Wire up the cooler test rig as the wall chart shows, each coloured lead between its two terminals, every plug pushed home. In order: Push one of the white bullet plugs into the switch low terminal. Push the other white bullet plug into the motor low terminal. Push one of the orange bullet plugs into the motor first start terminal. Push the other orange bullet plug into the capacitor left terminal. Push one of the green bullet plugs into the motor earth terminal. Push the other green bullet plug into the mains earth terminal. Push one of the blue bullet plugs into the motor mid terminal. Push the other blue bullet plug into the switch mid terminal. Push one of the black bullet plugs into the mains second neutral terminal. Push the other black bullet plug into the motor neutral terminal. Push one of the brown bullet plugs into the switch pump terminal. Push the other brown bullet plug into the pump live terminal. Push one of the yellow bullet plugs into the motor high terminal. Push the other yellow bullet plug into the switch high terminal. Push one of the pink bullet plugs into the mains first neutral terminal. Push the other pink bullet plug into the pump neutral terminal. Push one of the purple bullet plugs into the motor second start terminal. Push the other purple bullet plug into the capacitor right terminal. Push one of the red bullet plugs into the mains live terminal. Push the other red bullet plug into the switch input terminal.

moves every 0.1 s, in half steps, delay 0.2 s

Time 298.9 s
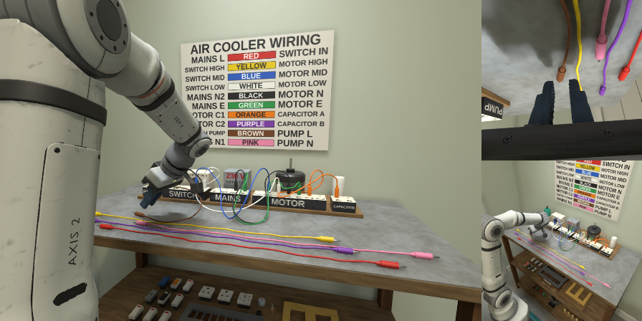C508 R436551409441577525464502407017e460475309

R482516509503516499500
R477522513500506500500
R479526514
R486522509
R492516502
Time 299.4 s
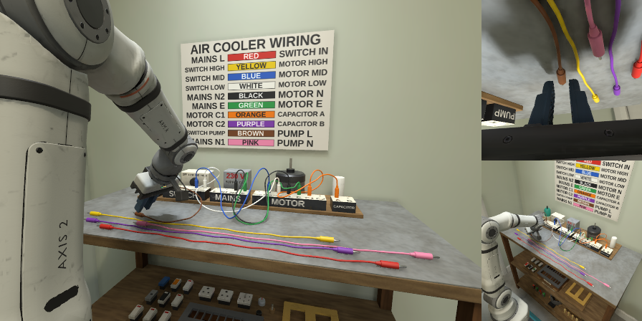C508 R431555411446577535448502415017e458474305

R497512501
hold
hold
hold
R502500501500500500483
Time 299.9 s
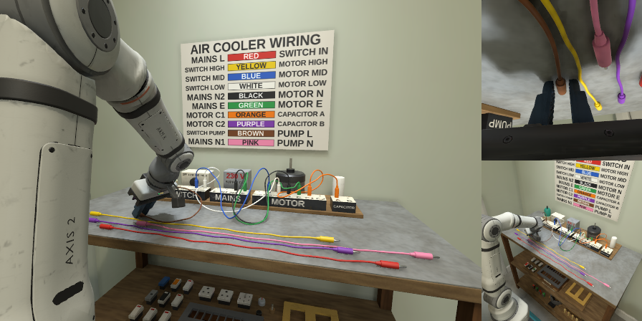C508 R429559412446577535448502415017e458475308

hold
hold
R500500500
hold
hold
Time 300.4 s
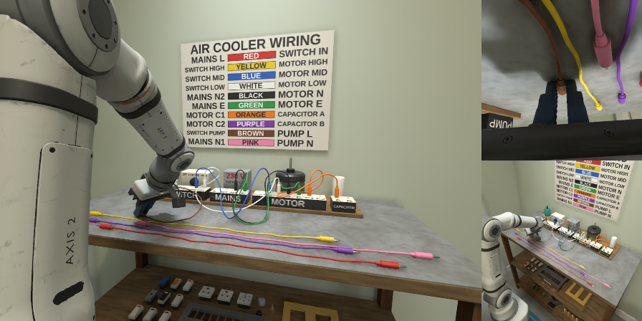C508 R430559412446577535448502415010e458475308

R500472500
R500444500504500497500
R502416505510500494500
R501406514517500489500
R501404528526500485500
R501410537533500481500
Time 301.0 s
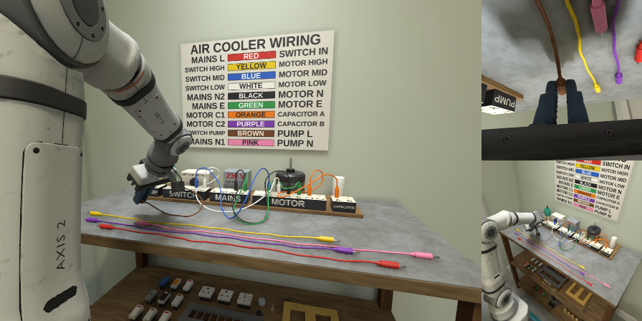C508 R430546413448577538448507415010e458474303

R501416546534500479500
R501422550534500479500
R499432554535500480500
R499444554535500480500
R496462554532500478500
